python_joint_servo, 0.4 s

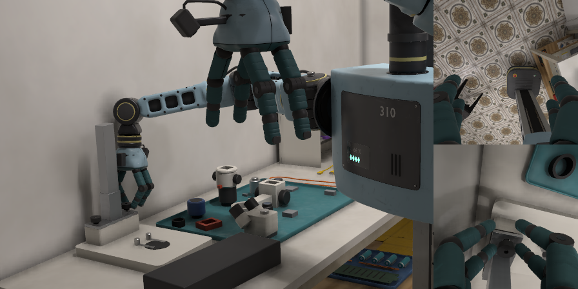R joints 80 99 -91 67 104 -78 -166, 317 -678 87, 11 9 -99, -67 75 0, 24, tips 18 -20 131, 19 20 131, -19 20 131, -19 -20 131. L joints 132 34 -103 66 -62 115 -56, 495 237 430, 0 0 -100, 0 -100 0, 112, tips 19 66 131, 19 -66 131, -19 -66 131, -19 66 131. Torso joints 625. Base. Camera 887 901 567, -45 -87 -20, -88 47 -5
right.servo_j([1.388, 1.730, -1.589, 1.167, 1.815, -1.360, -2.898])
right.gripper.move(0.024)
right.move_thumb(0.018, -0.020, 0.131)
right.move_index(0.019, 0.020, 0.131)
right.move_middle(-0.019, 0.020, 0.131)
right.move_ring(-0.019, -0.020, 0.131)
left.servo_j([2.311, 0.596, -1.794, 1.144, -1.086, 2.002, -0.985])
left.gripper.move(0.112)
left.move_thumb(0.019, 0.066, 0.131)
left.move_index(0.019, -0.066, 0.131)
left.move_middle(-0.019, -0.066, 0.131)
left.move_ring(-0.019, 0.066, 0.131)
torso.move(0.625)
base.move(0.000, 0.000, 0.000)

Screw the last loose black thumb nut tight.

right.servo_j([1.381, 1.814, -1.588, 1.322, 1.769, -1.285, -2.417])
right.gripper.move(0.012)
right.move_thumb(0.018, -0.016, 0.130)
right.move_index(0.019, 0.012, 0.129)
right.move_middle(-0.019, 0.012, 0.130)
right.move_ring(-0.019, -0.013, 0.130)
left.servo_j([2.312, 0.595, -1.794, 1.141, -1.086, 2.005, -0.986])
torso.move(0.624)
